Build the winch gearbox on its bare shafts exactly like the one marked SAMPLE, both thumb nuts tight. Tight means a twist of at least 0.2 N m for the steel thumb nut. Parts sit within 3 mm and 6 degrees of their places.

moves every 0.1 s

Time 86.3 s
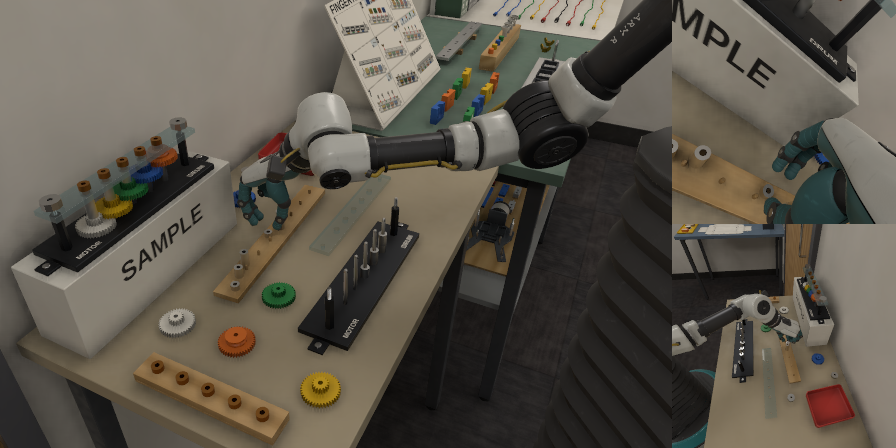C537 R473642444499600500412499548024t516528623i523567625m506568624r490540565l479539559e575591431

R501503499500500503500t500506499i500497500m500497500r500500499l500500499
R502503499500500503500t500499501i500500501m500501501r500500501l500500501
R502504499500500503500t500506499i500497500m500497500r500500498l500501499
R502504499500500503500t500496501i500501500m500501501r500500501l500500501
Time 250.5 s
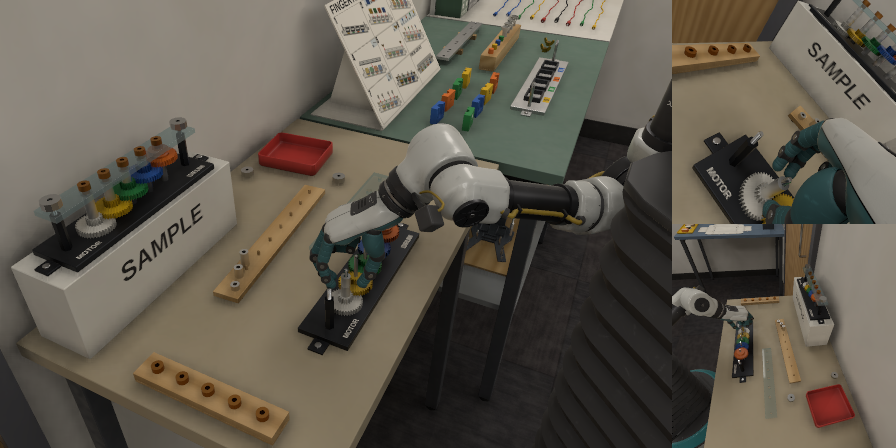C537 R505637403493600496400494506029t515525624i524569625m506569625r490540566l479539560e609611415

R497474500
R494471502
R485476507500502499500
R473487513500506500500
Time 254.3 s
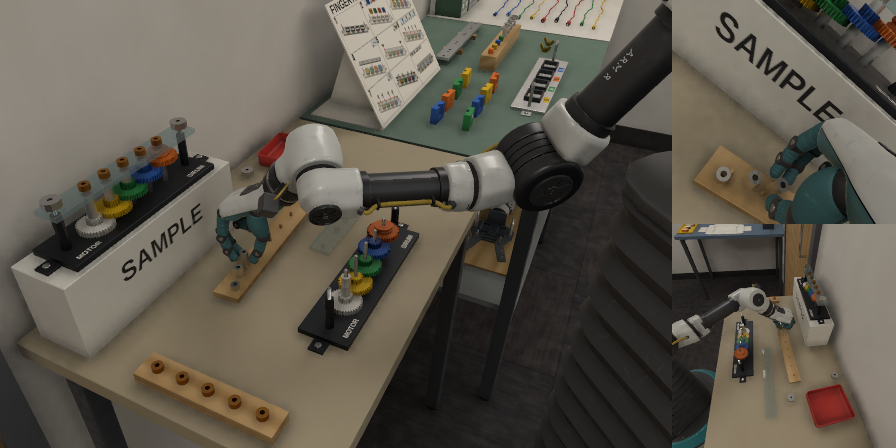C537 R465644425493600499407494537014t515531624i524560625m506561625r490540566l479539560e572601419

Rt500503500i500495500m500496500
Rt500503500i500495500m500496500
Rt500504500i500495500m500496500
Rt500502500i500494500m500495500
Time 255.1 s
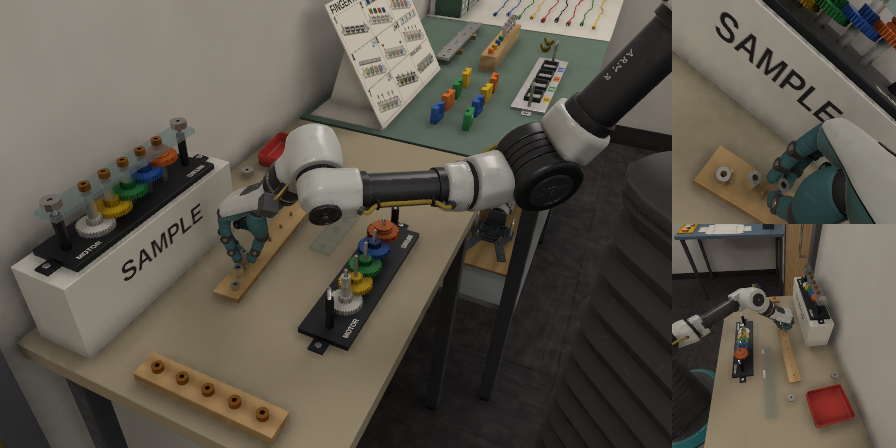C537 R465644425493600499407494537005t515535624i524554626m507556625r490540565l479539558e572601419

Rt502512496i498494497r500500497
Rt502512496i499492497m499494497r500500497l501501497
Rt502511497r500500497
Rr500500497l501501498
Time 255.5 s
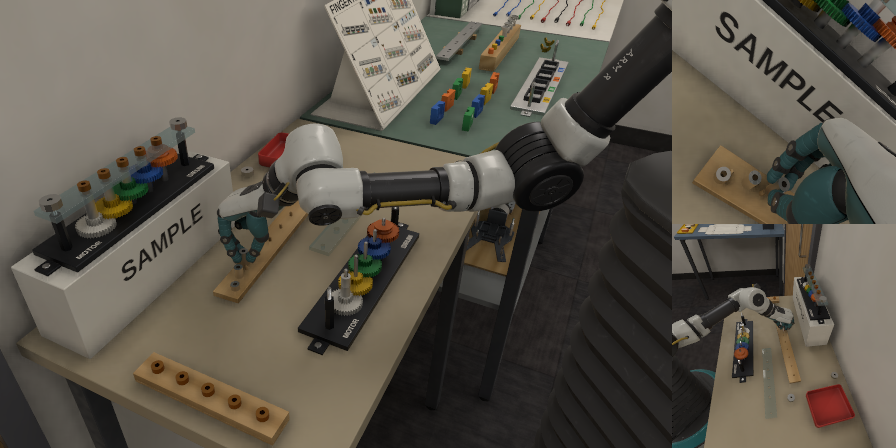C537 R465644425493600499407494537004t515536624i525553625m506556625r490540561l479540555e572601419

Rr500500497l500500498
hold
Rr500501497l500500498
R501495500
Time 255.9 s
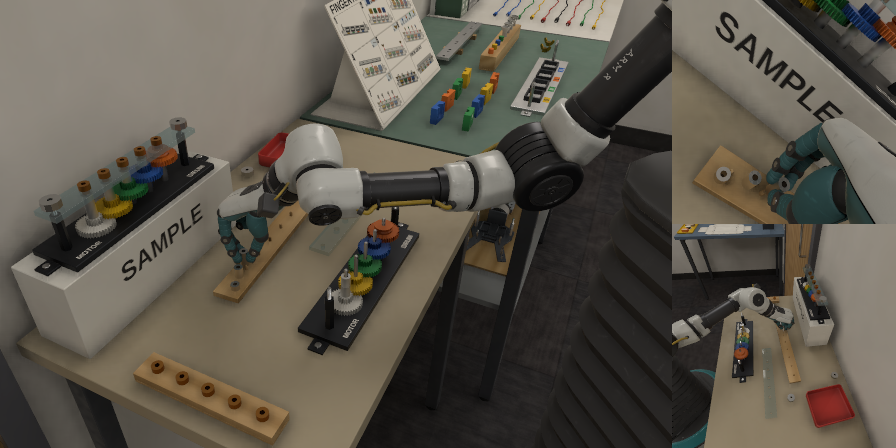C537 R465644425493600499407494537003t515536624i525553625m506556625r490540558l479540553e572601419

R501492500
R501487500r500501499l500501499
R501483499
R501479499500499500500
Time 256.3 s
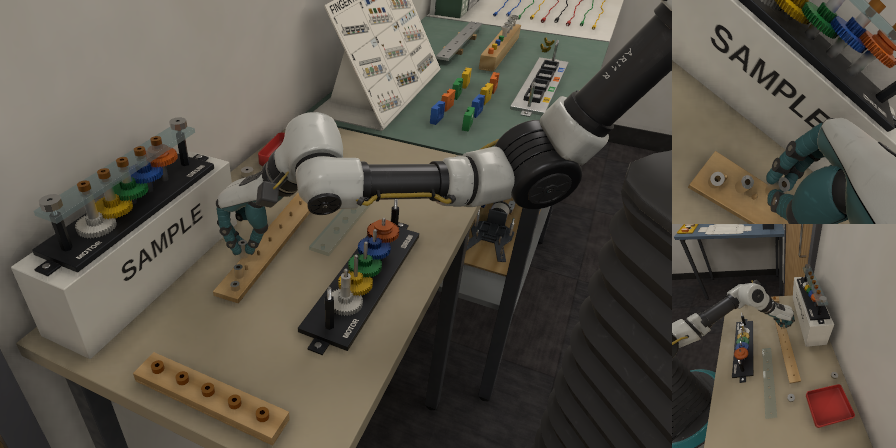C537 R465639425493600499407494537003t515536624i525553625m506556625r490541557l479541552e572601420

R501475499r499501499l500501499
R503470499500498500500
R507469497500497500500
R517474494500497500500
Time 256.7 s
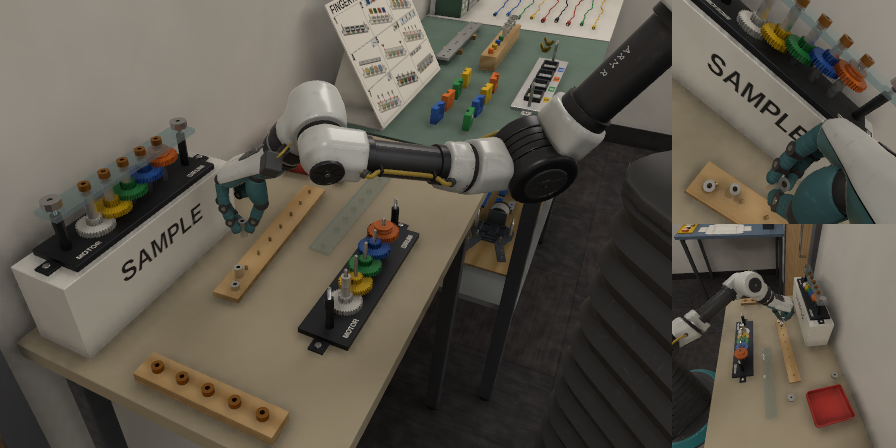C537 R467628424493600499406494534003t515536624i525553625m506556625r490542556l478542551e571600422

R527481491500497499500
R533489489500496499500
R535494487500496500500
R537498487499496500500
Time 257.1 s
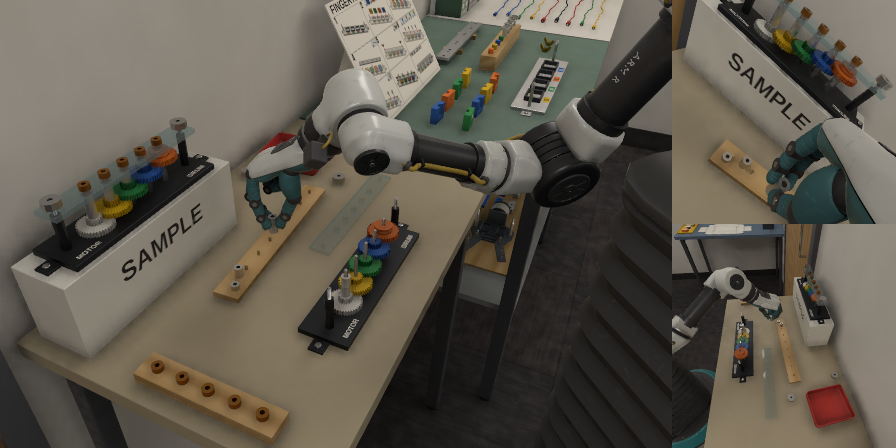C537 R480624420493600498404494529003t515536624i525553625m506556625r490542556l478542551e580604425

R537499488499496500500
R537499488500496499500
R535499489500496499500
R533499489500496500500
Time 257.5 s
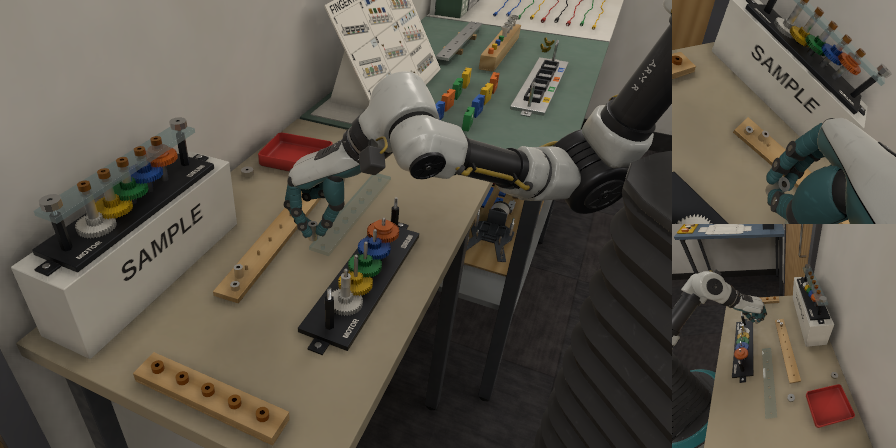C537 R495624415493600498403494523003t515536624i525553625m506556625r490542556l478542551e593607426

R531499490500497500500
R528499491500498499500
R525499492500498499500
R520500493
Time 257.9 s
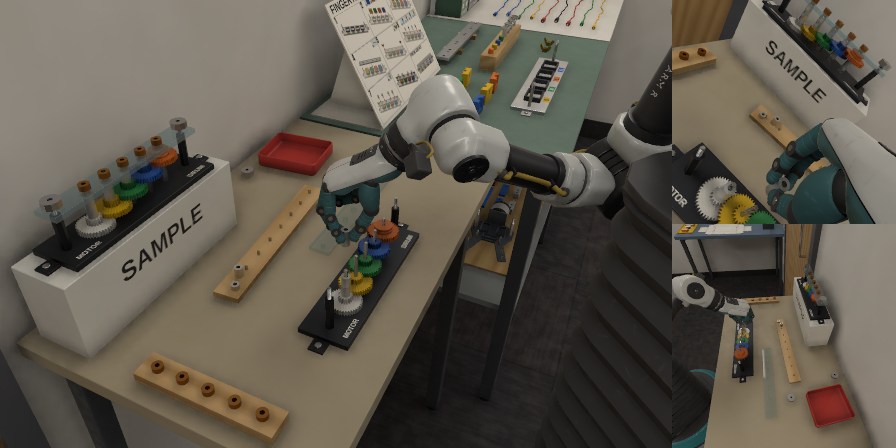C537 R506624412494600498402494520003t515536624i525553625m506556625r490542556l478542551e604609424

R515502494
R509504495
R504504497
hold
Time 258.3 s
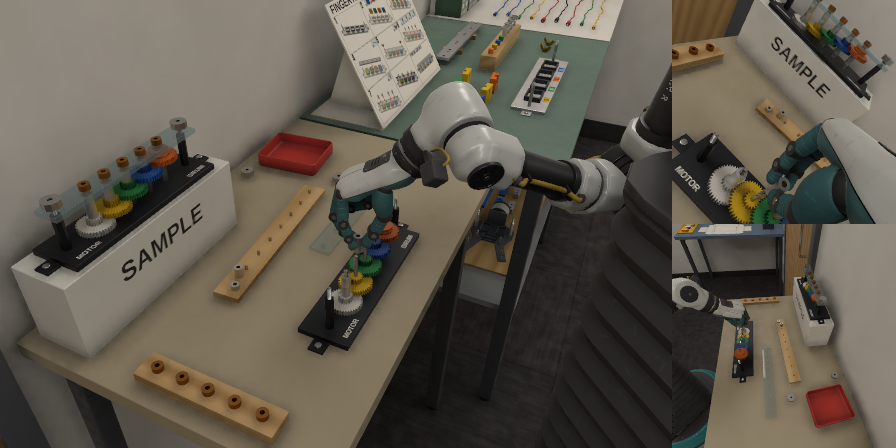C537 R510626411494600497402494520003t515536624i525553625m506556625r490542556l478542551e609610421

hold
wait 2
Rt502511496i497493497r500501499
R499499499
hold
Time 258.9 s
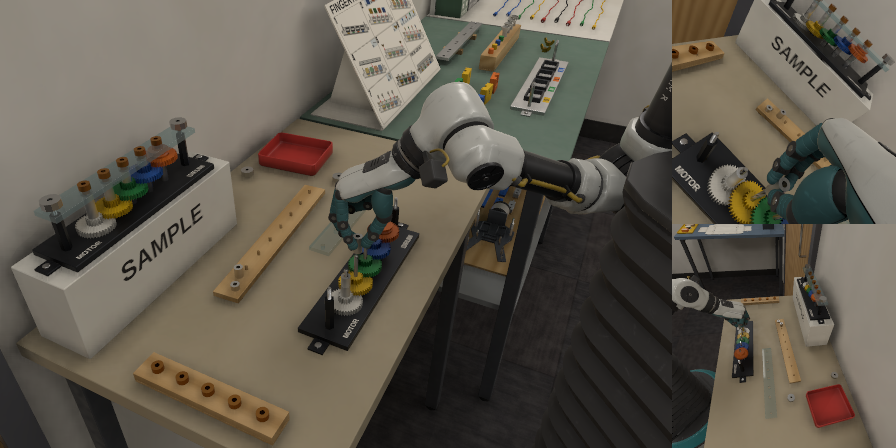C537 R509626411494600497402495520003t515536624i524553625m505556625r490543556l478542551e609610421

hold
hold
R500499498
R500501497
R500502497
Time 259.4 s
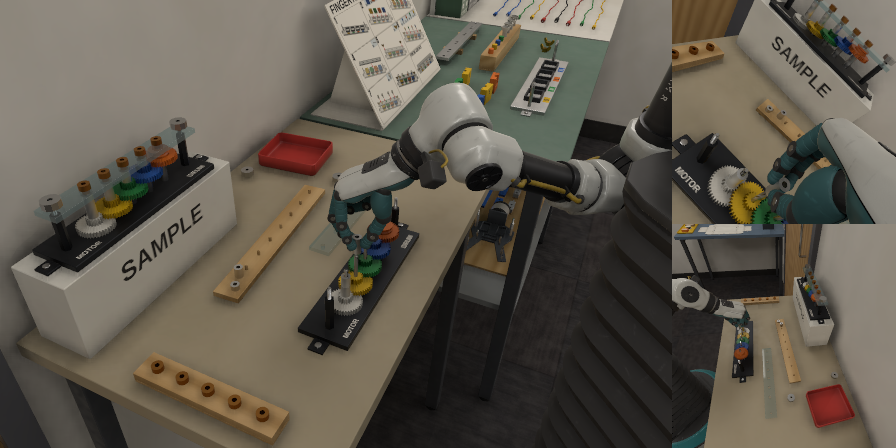C537 R509627410494600497402495520003t515536624i524553625m505556625r490543556l478542551e609610421

R500503498
R500503499
R500504499
R500504499
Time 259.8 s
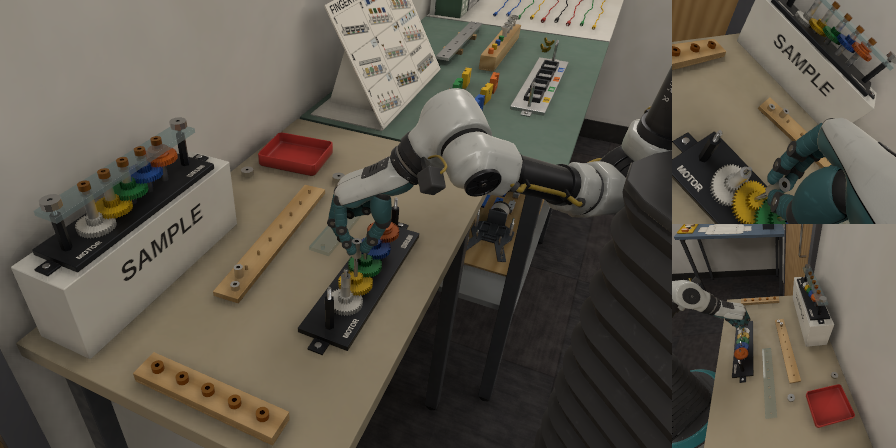C537 R509628410494600497402495520003t515536624i524553625m505556625r490543556l478542551e609610420

R500504499
R500504499
R500504498
R500504498
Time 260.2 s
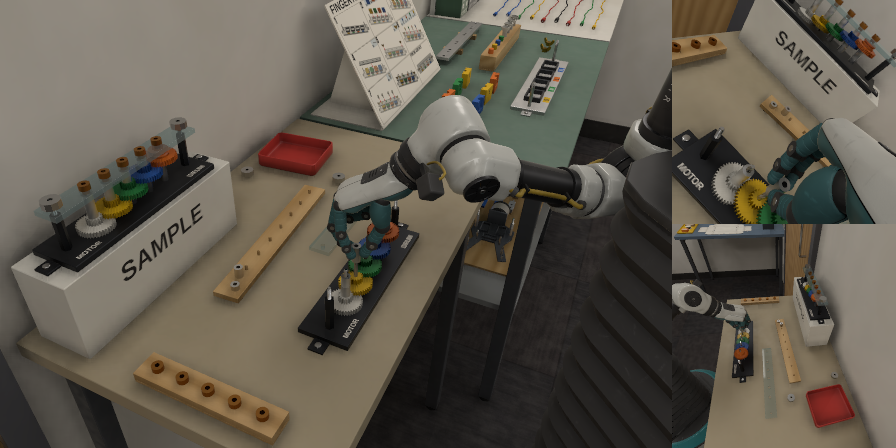C537 R509631410494600497402495520003t515536624i523553625m505556625r490543556l478542551e610610420

R500504499
R500504499
R500504499
R500504498
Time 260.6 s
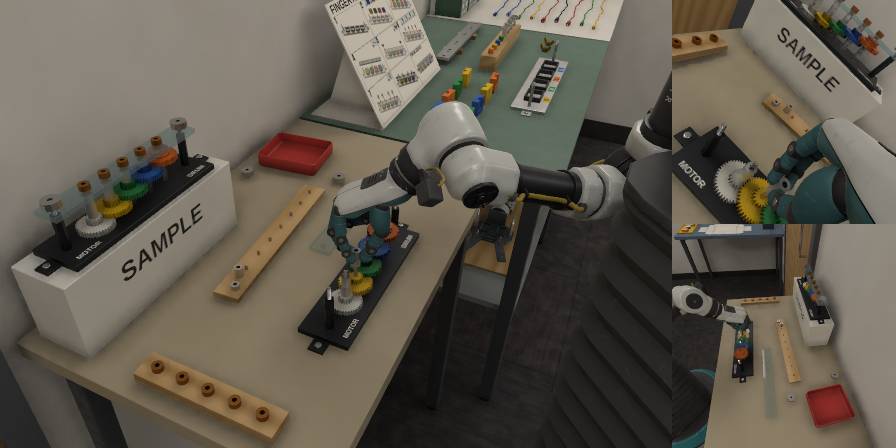C537 R509633410494600497402495520003t515536624i523553625m505556625r490543556l478542551e611610420

R500504498
R500504499
R500504499
R500504499
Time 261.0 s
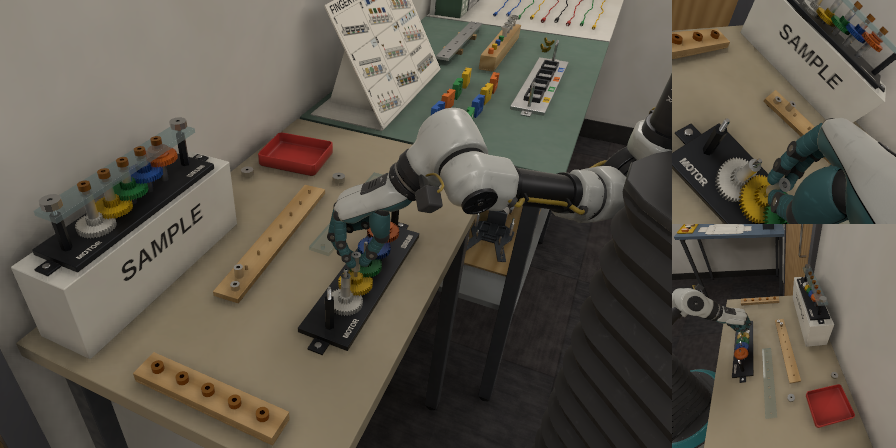C537 R509635410494600497402495520003t514536624i523553625m505556625r490543556l478542551e612610420

R500504499
R500504499
R500504499
R500504498
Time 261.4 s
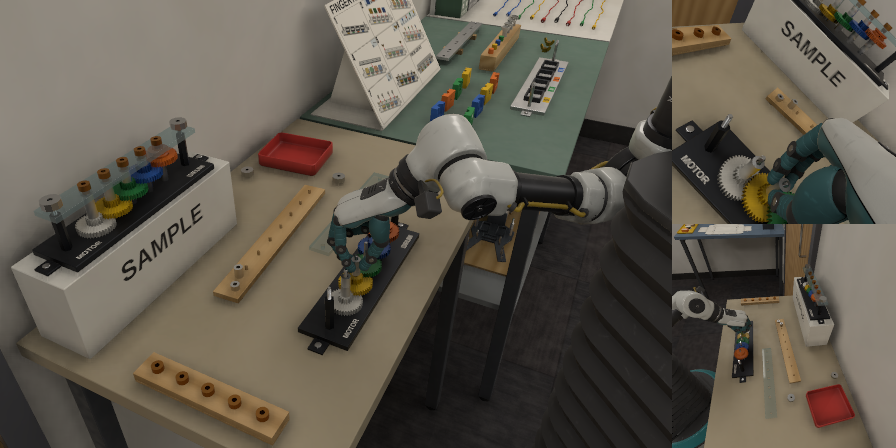C537 R509637410494600497402495520003t514536624i523553625m505556625r490543556l478542551e612610420

R500504498t501512497
R500503498
hold
Rt502511497i499494498m501495498
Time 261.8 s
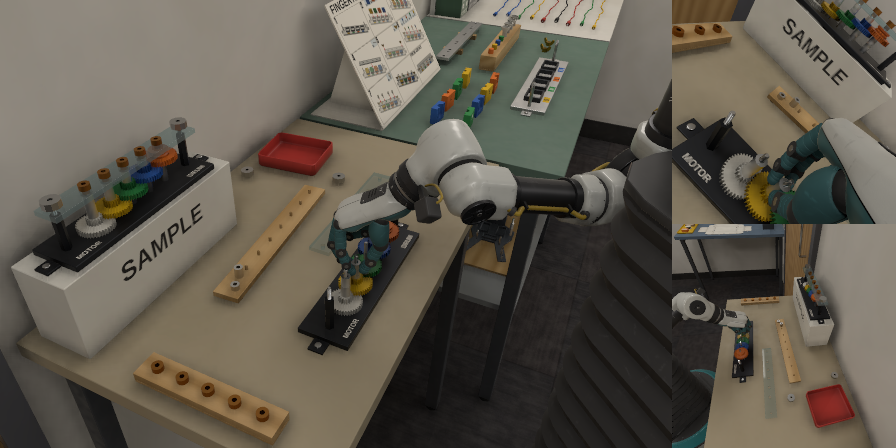C537 R509638410494600498402494520003t514536624i523553625m505556625r490543556l478542551e613610419

Rt502512496m501494498
hold
R499499499m500494498
Ri498493497
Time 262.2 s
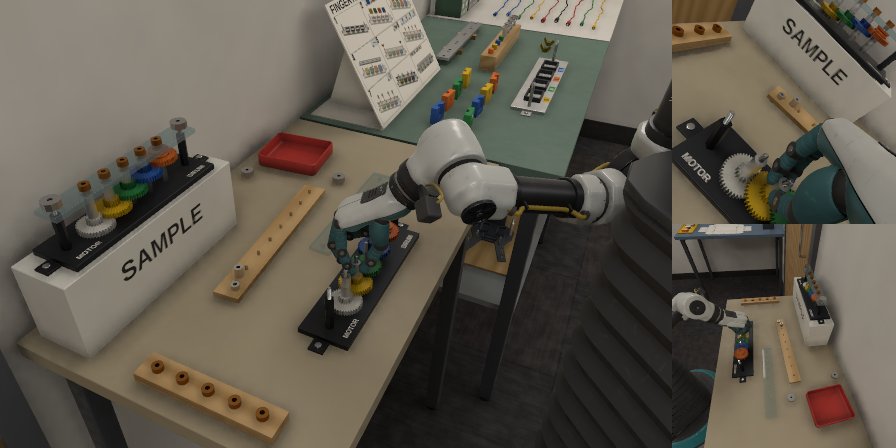C537 R509638410494600498402494520003t514536624i524552625m507557625r490543556l478542551e613610420

R499499498
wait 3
Rt502507498i499497499m500496498
Rt500501500i500499500m500499500
Rt500498500i500502500m500502500
